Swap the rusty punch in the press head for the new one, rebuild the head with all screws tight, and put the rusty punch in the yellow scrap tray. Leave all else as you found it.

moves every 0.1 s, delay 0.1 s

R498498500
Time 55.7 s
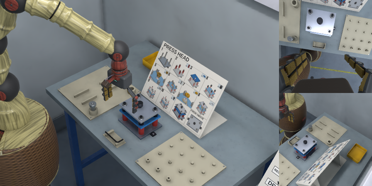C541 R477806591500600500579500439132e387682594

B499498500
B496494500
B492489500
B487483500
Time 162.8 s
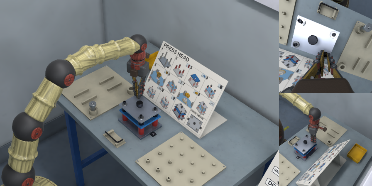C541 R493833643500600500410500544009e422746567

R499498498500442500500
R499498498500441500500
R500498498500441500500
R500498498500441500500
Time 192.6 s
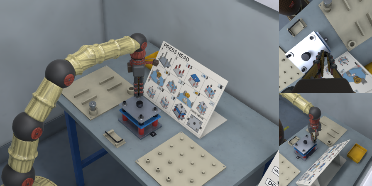C541 R493831643500600500478500598009e422746567

R499498498500488500500
hold
hold
R500499498
R500500498500501500516
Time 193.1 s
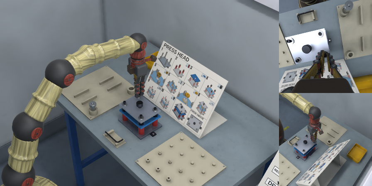C541 R493831643500600500450500586009e422746567

hold
hold
hold
R499499499
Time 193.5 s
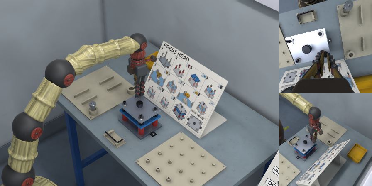C541 R493832643500600500450500587014e422746567

hold
hold
hold
R500493499500522500500
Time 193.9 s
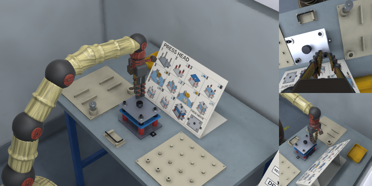C541 R493832643500600500450500587025e422746567

R500488499500543500500
R501486498500551500500
R502487497500552500500
R503488495500553500500
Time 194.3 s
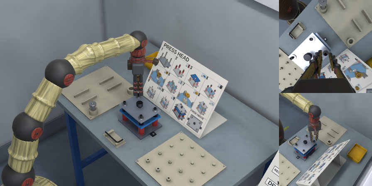C541 R493828643500600500509500600025e422746566

R504490493500553500500
R506492491500552500500
R507493490500552500500
R507494490499552500500
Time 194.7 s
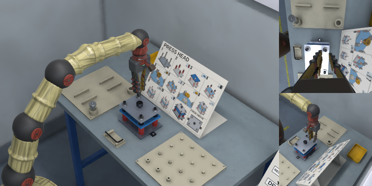C541 R496824640500600501577500564025e422745565

R507495490499552500500
R507497490500552500500
R507497489500553500500
R507497489500553500500
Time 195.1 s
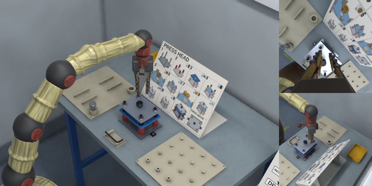C541 R499823636500600500600500491025e424745563

R507497490500552499500
R507498490499552500500
R507498490499552500500
R507499490500552500500
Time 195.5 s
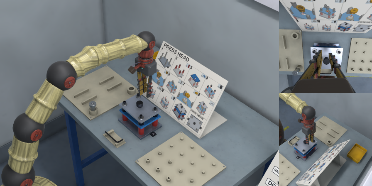C541 R502822632500600500563500423025e425744562

R507499490500552500500
R507499489500552500500
R507499490500552499500
R506499490500552499500
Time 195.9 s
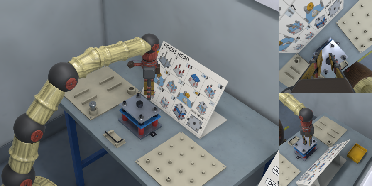C541 R506823628500600500490500400025e426745560

R506500490500552500500
R507501490500553500500
R507502490500553500500
R506502490500552500500
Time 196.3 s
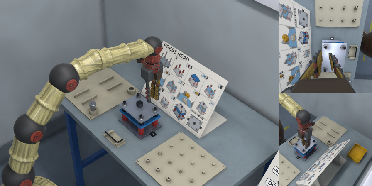C541 R509824624500600500422500437025e427744559

R505503491500552500500
R505505492499552500500
R504507493499552500500
R502508496500550499500
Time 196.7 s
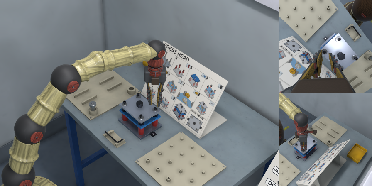C541 R512826621499600500401499510025e429745558

R500508498500545499500
R499504499500527500500
R499501499500510500500
hold
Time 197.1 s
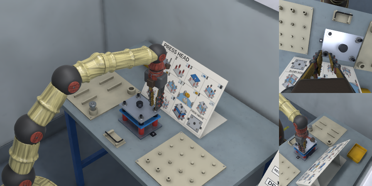C541 R513829620499600500419499559025e430746558

hold
hold
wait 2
R498498500
hold
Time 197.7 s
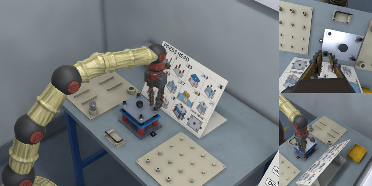C541 R513829620500600500419500559025e430745557

hold
hold
R499504500
R498508500
R498509500
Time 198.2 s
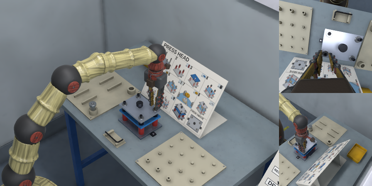C541 R513830620500600500419500559025e429746558

R499505500
R499502499
hold
hold
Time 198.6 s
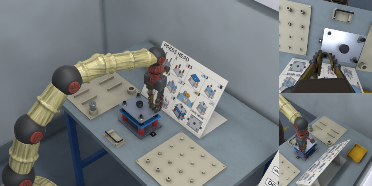C541 R512834621500600500419500559025e430746558

R499498500500499500475
hold
hold
hold
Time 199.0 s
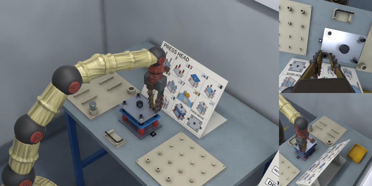C541 R512834621500600500419500559024e430746558

hold
hold
hold
hold
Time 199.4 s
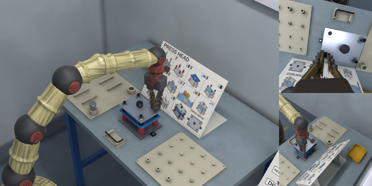C541 R513833621500600500419500559011e430746558

hold
hold
R498498499500476500500
R498498499500452500500
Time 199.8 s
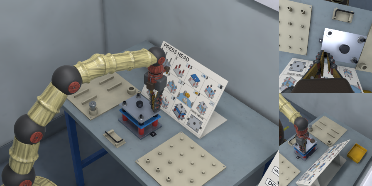C541 R513833621500600500417500555009e430746558

R498498499500443500500
R498499499500442501500
R498499499500442501500
R498499499500442501500
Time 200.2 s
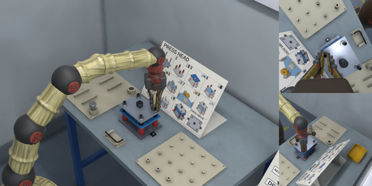C541 R513833620500600500403500474009e429746558

R498499499500442500500
R498499499500442500500
R498499499500442500500
R498499500500442501500
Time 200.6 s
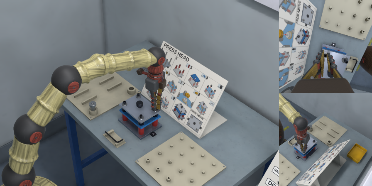C541 R513833620501600501458501409009e429746557

R498499500500442501500
R498499500500442500500
R498499500500442500500
R498499500500442500500
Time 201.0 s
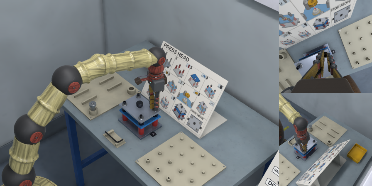C541 R513833620500600501542500409009e430746557

R498499500500442500500
R498499500500442500500
R497499500500442500500
R497499500500442500500
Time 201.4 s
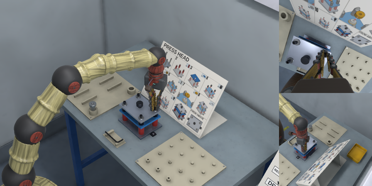C541 R513833620500600501597500474009e430746558

R497499500500442500500
R497499500500442500500
R497499499500442500500
R497499499500442500500
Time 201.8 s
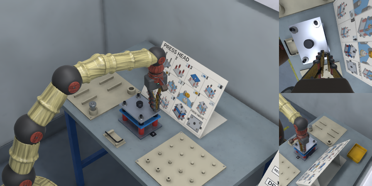C541 R513833621500600501582499557009e430746558

R497499499499442500500
R497499499499442500500
R497499499500442501500
R497499499500446501512
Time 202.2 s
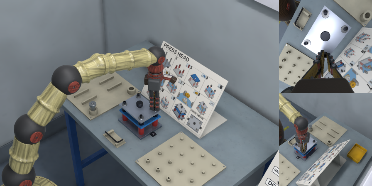C541 R513833621501600500509500600009e429746558

R498499499500465501500
R498499499500486500500
hold
hold
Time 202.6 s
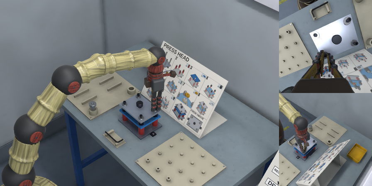C541 R512833621500600500467500594015e429746558

hold
hold
hold
hold
R499498499500524500500
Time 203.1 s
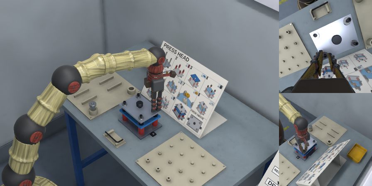C541 R513833621500600500467500594021e430746558

R499498499500548500500
R499498500500557500500
R500498500500558500500
R500499499500559500500
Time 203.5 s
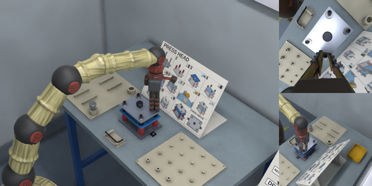C541 R513833621500600500523500597021e430746558

R499499499499558500500
R499498499499558500500
R499498499500558500500
R499498499500558500500
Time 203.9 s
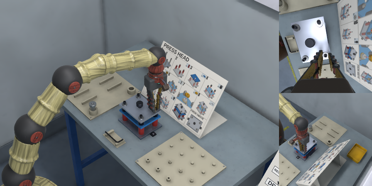C541 R513833621500600500589500545021e430746558

R499498499500558500500
R499498499500558500500
R498498499499558500500
R498498499499558500500
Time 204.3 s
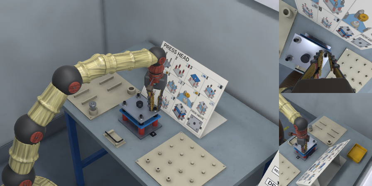C541 R513833620500600500592501460021e430746558

R499499499500558499500
R499499499500558499500
R498498499500558500500
R498498500500558500500
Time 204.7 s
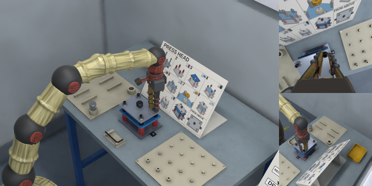C541 R513833620500600500529500404021e430746558

R499498500500558500500
R499498500500558500500
R499499499500558500500
R498499499500558500500
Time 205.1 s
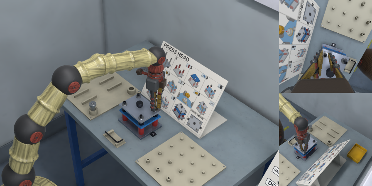C541 R513833620500600500445500417021e430746558

R498498499500558499500
R499498500500558499500
R499498500500558500487
R499499500500558500500
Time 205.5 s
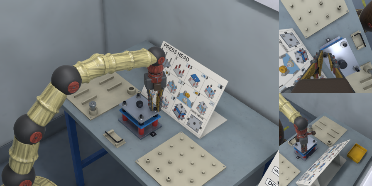C541 R512833620500600500401500489021e429746558

R499498500500554500500
R499498500500534500500
hold
R499499499500502500500
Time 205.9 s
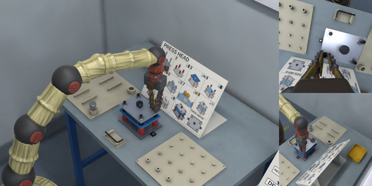C541 R513833620500600500418500557013e430746558

hold
hold
R498499500500500500496
R498499500500500500504
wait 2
R498498499500475500500
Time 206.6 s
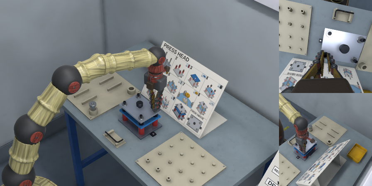C541 R513833620500600500419500559010e430746558

R498498499500451500500
R498498499500443500500
R498499499500442500500
R498499499500442501500
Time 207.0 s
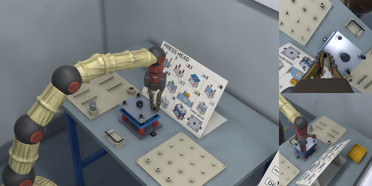C541 R513833620500600500400500506010e429746558

R498499499500442501500
R498499499500442501500
R498499499500441500500
R498499499500441500500
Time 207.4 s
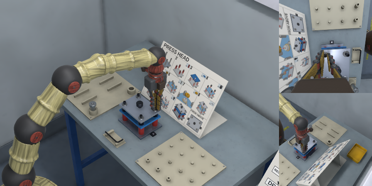C541 R513833620500600500431500428010e430746558

R498499499500442501500
R498499499500442501500
R498499500500442501500
R498499500500442500500
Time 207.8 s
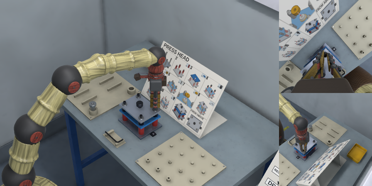C541 R513833620500600500511500401010e430746558

R498499500500442500500
R498499500500441500500
R498499500500441501500
R498499500500442501500
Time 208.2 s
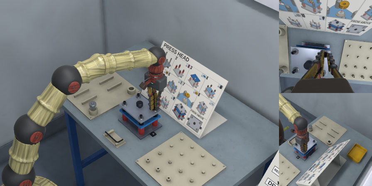C541 R513833620500600500583500444010e430746558

R498499500500442500500
R498499500500442500500
R497499500500442500500
R497499500500442500500
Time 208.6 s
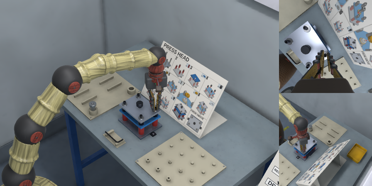C541 R513833621500600500596500527010e430746558

R497499499500441500500
R497499499500441500500
R497499499500442500500
R497499499500442500500
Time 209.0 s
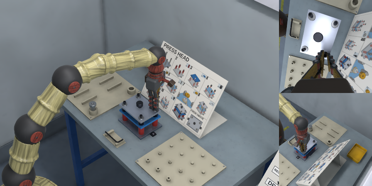C541 R513833621500600500541500591010e430746558

R497499499500445501511
R498499499500465501500
R498499499500486500500
hold
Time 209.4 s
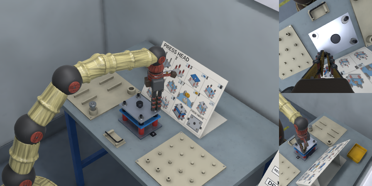C541 R513833621500600500470500595010e430746558

hold
hold
R499498500500500500500
hold
